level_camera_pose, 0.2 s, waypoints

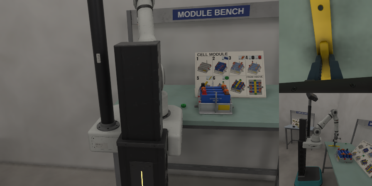R 22 509 1345, 0 100 0, 98 0 -22, 15. Base. Camera 532, -2 31 95, 100 6 0
R506627586500600500598500478015 B500500500

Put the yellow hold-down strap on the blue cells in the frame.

R506626586500600500597500478000
